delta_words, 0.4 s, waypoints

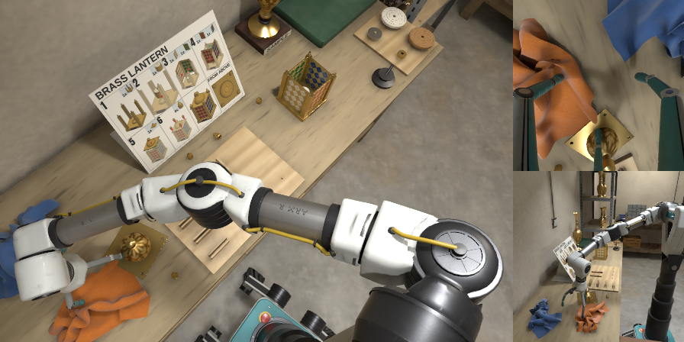R -363 1005 102, -7 99 15, 10 -14 98, 156, tips 0 -82 200, 75 43 200, -73 42 200. Base. Camera 1808, 8 93 37, 100 -9 0

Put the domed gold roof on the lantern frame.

R right 3 down 13 away 9 tipaway 3 tipright 1 open 19t500472493i505502500m470529485 B500500500
